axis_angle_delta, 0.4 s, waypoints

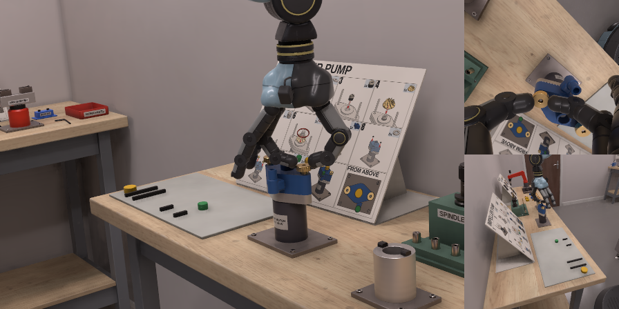R 694 -499 997, 1 0 -100, -80 61 0, 17, tips 0 -22 158, 30 103 172, 0 18 159, -30 103 172. Base. Camera 225 -1652 1334, 28 93 -24, 95 -31 -8

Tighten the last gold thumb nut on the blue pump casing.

position: 0.1 0.1 -0.1; rotation: 0.05 -0.12 0.99 0.2; gripper: 1.7; thumb: 0.0 -0.1 0.0; index: 0.0 0.0 0.0; ring: 0.0 0.0 0.0
base: 0.0 0.0 0.0
